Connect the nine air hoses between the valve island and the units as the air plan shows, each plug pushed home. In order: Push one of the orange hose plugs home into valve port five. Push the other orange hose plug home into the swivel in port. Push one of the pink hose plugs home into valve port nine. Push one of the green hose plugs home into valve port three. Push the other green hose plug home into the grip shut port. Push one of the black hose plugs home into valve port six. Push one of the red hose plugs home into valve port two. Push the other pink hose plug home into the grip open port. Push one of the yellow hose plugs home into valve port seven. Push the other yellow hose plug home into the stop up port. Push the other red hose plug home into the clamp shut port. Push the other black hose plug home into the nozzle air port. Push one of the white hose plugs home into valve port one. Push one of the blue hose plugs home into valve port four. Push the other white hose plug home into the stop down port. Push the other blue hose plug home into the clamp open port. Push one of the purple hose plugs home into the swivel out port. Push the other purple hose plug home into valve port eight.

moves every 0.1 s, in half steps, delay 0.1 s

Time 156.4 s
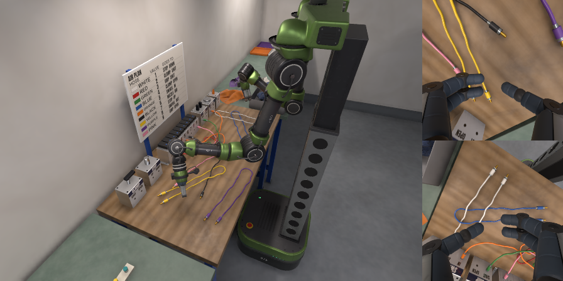C538 R552692602517598503518500402026t500478629i512521630m488521630e616679557 L458722435497599511524512404026t500522630i512479630m488479630e540677457

L503498490
hold
hold
hold
hold
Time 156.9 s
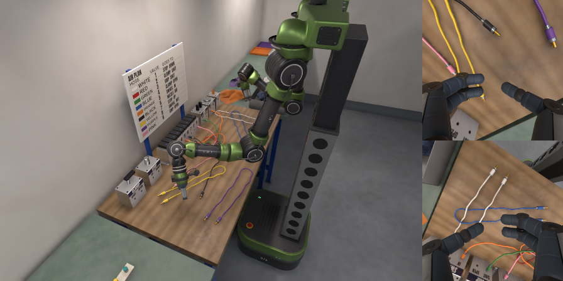C538 R552692602517598503518500402026t500478629i512521630m488521630e616679557 L458722432498599510526510404026t500522630i512479630m488479630e539677456

hold
L502498502
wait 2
B503497500
B510487500
B520474500
B528463500
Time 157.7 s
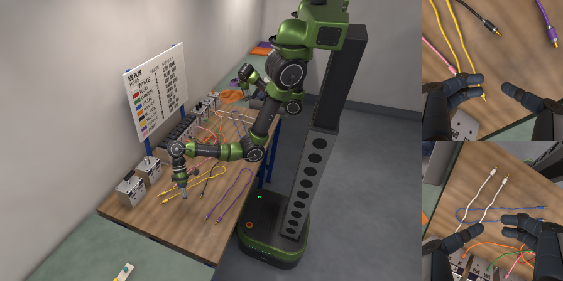C538 R552692603517598503518500402026t500478629i512521630m488521630e616679560 L458722434498599510526511404026t500522630i512479630m488479630e539677459

B531458500
B530460500
B524468500
B514482500
